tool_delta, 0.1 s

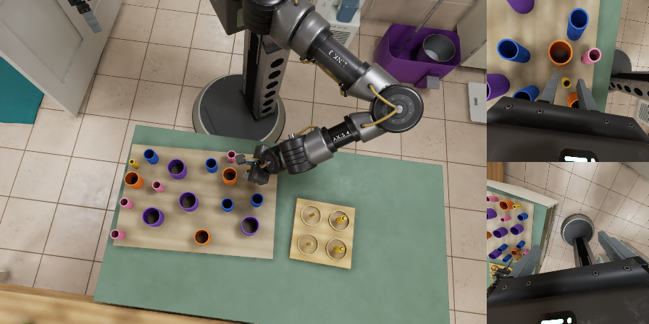R -364 673 591, 0 100 0, -41 0 91, 110. L 44 1008 271, -38 92 9, 24 0 97, 35. Camera 1101, 3 96 28, 100 -3 0

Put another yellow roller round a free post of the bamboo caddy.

R500500500 L490501523
